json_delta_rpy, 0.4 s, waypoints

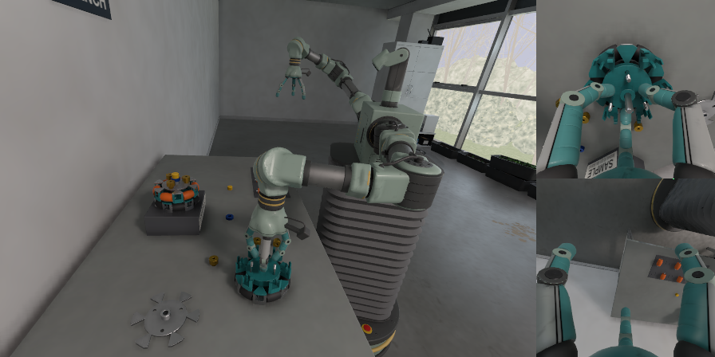R 450 -369 365, 0 0 -100, 0 100 0, 142, tips 0 -82 147, 71 41 147, -71 41 147. L 365 619 77, 2 3 -100, -11 99 3, 40, tips 0 30 146, 23 -13 146, -24 -14 146. Base. Camera 286 1110 513, 16 -90 -41, -98 -20 7

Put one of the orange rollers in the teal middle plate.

{"right": {"position": {"x": -0.2, "y": -0.2, "z": 0.1}, "rotation": {"roll": 0.3, "pitch": 0.1, "yaw": 0.0}}, "left": {"position": {"x": 2.7, "y": -37.2, "z": 50.9}, "rotation": {"roll": -0.1, "pitch": 0.2, "yaw": -11.7}, "grip": 0.43, "thumb": {"thumb_x": 0.0, "thumb_y": 9.1, "thumb_z": 0.7}, "index": {"index_x": 9.6, "index_y": -5.9, "index_z": 0.1}, "middle": {"middle_x": -9.3, "middle_y": -5.5, "middle_z": 0.9}}, "base": {"forward": -0.1, "left": 0.1, "turn_left": 0.0}}
